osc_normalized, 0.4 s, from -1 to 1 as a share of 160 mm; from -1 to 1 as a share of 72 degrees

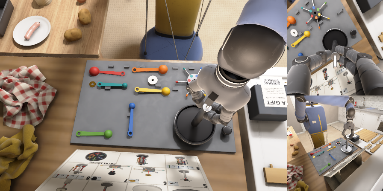R 842 155 1052, 0 1 -100, 52 85 1, 10, tips 0 -20 176, 15 10 177, -15 14 178. Base. Camera 1040 48 1555, -37 -12 -92, -21 98 -5

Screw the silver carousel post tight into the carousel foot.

[0.000, 0.000, 0.000, 0.001, 0.000, -0.014, 0.92, 0.000, -0.163, 0.074, 0.000, 0.154, 0.064, 0.000, 0.161, 0.066, 0.000, 0.000, 0.000]
